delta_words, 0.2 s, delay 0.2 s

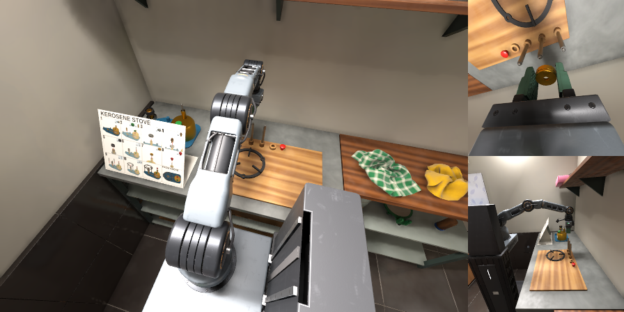R 73 586 725, 0 100 0, -91 0 41, 33. Base. Head -75 52. Camera 836, 0 79 61, 100 0 0

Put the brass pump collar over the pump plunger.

R right 2 near 1 tipaway 0 close 4 B536500500 E500500
